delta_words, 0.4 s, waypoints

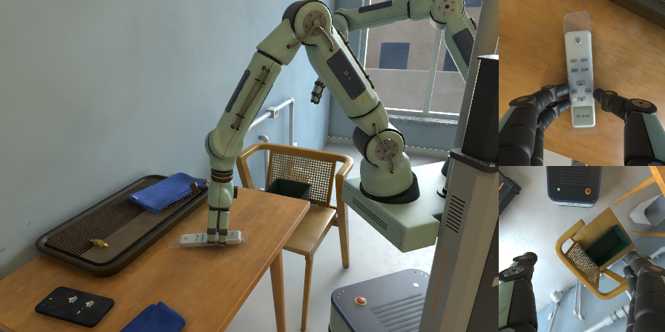R 338 357 1478, 0 100 0, -95 0 -30, 152, tips 0 -92 177, 15 90 178, -15 90 178. L -112 601 883, -12 99 0, 0 0 100, 39, tips 0 31 176, 15 -30 177, -15 -31 178. Camera 1384, -1 41 91, 100 4 0

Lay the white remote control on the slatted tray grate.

R right 1 L left 30 up 68 away 7 cw 1 close 18t500486496i500509498m500514496
